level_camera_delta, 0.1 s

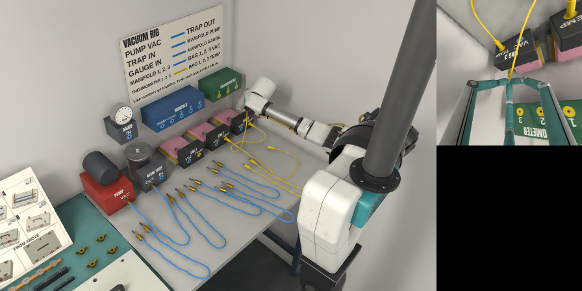R 125 966 1441, -16 71 69, -92 -36 15, 1, tips 0 -8 199, 7 4 199, -5 3 198. Base. Camera 1101, 0 64 77, 100 0 0

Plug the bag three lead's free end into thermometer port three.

R501495495500500500499t500502500i497498499m501499500
